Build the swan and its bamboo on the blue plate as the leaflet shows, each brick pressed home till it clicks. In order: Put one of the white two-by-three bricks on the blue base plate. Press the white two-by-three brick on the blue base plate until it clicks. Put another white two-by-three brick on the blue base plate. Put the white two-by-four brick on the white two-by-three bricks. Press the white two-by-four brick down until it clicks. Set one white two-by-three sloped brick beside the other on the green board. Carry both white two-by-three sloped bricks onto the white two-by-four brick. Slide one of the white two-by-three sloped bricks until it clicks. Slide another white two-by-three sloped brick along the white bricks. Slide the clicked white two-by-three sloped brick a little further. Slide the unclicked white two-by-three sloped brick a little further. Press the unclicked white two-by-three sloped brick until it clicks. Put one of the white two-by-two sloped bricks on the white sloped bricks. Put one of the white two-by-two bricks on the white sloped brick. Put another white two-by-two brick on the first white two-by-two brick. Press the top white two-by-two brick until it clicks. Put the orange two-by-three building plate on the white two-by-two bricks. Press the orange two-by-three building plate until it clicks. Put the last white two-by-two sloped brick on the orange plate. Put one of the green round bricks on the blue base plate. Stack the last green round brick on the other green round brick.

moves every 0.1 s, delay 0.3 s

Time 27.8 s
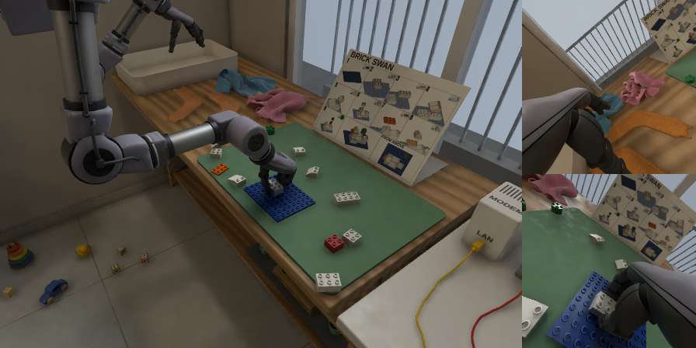C536 R508649437493600500582506556025t514526624i522565624m505566623r488543555l472540550e420589387 L435592565500600500418500443096t515512623i526395624m505394625r484394622l460398603e367592508

R493508497
R494506497499500501500
R494505497
hold
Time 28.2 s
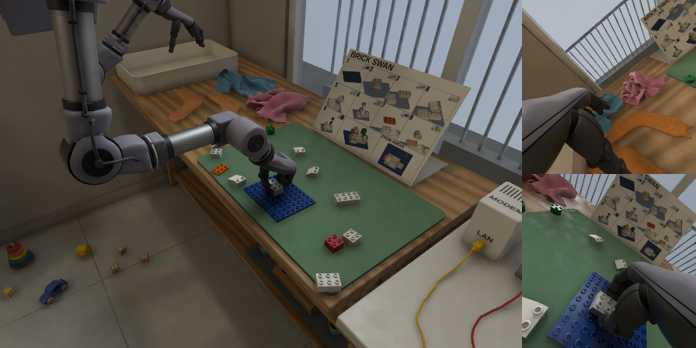C536 R508649437494600501583505556025t514527624i522566624m505566624r488543555l472540550e419589386 L435592565500600500418500443096t515512623i526395624m505394625r484394622l460398603e367592508

R495505498
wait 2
R496505498
hold
R497505498
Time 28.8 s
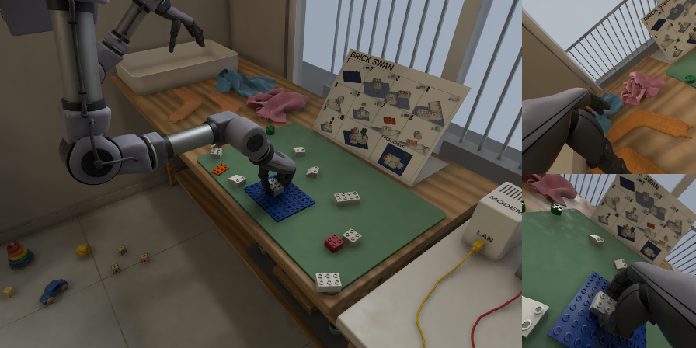C536 R508649437494600501583504556025t514527624i522567625m505567624r488543555l472540550e419588386 L435592565500600500418500443096t515512623i526395624m505394625r484394622l460398603e367592508

hold
R496504498
R496503499
R497503498
R498502498
R497502498
R497503499
R498504499
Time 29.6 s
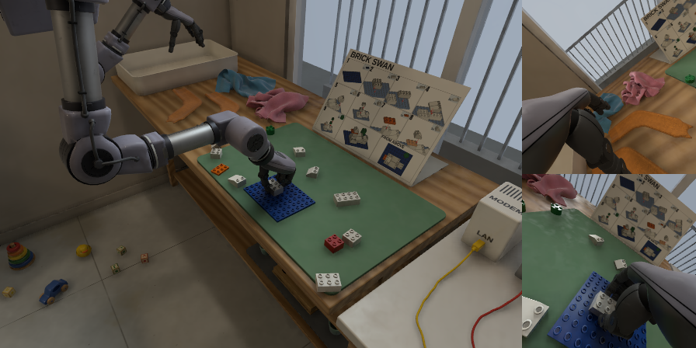C536 R508649437494600501583505556025t514527624i522567625m505567624r488543555l472540550e420589385 L434592565500600500418500443096t515512623i526395624m505394625r484394622l460398603e367592508

hold
R499505500
R499504499
R498503498
R498502498
R498501499
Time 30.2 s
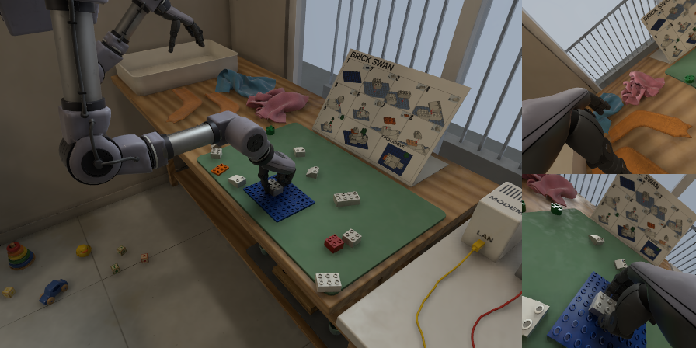C536 R508649437494600501583505556025t514527624i522566625m505567624r488543555l472540550e420589386 L434592565500600500418500443096t515512623i526395624m505394625r484394622l460398603e367592508

R498501500
hold
R498503499
R499503500
R499504501
